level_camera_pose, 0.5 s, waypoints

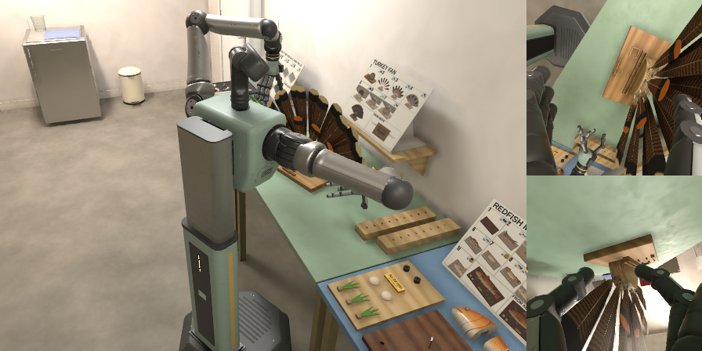R 376 1018 1474, -31 64 70, -94 -11 -32, 44, tips 0 -32 145, 23 101 130, 0 30 147, -23 102 129. L 47 702 1759, 0 100 -1, 57 0 82, 126, tips 0 76 145, 23 -74 147, 0 -74 147, -23 -74 147. Base. Camera 1120, 1 54 84, 100 -1 0
R594755618469564570406489468044t500500500i500500500m500500500r500500500 L512676690500600499557500582126t500500500i500500500m500500500r500500500 B500500500

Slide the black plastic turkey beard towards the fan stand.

R633766635480564574402490483045i500502498
